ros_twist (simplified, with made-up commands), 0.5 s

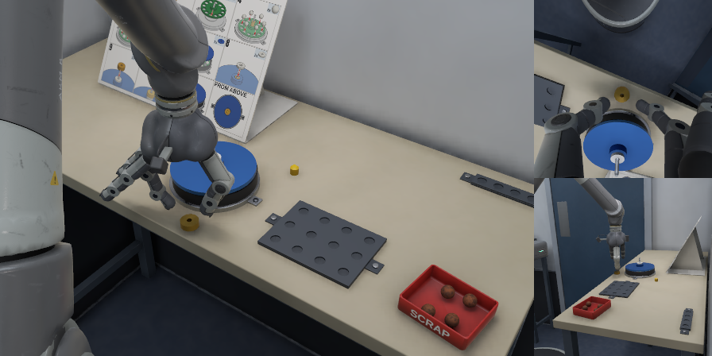R 516 248 53, 0 0 -100, -35 94 0, 44, tips 0 -34 176, 30 125 157, 0 33 178, -30 125 157. Camera -36 -309 701, 64 46 -61, 58 -81 0

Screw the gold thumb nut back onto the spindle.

twist: {linear: {x: -0.004, y: -0.002, z: -0.036}, angular: {x: 0.00, y: 0.00, z: 0.00}}
gripper: {position: 0.044}
thumb: {thumb_x: 0.000, thumb_y: 0.000, thumb_z: 0.000}
index: {index_x: 0.000, index_y: 0.000, index_z: 0.000}
middle: {middle_x: 0.000, middle_y: 0.000, middle_z: 0.000}
ring: {ring_x: 0.000, ring_y: 0.000, ring_z: 0.000}
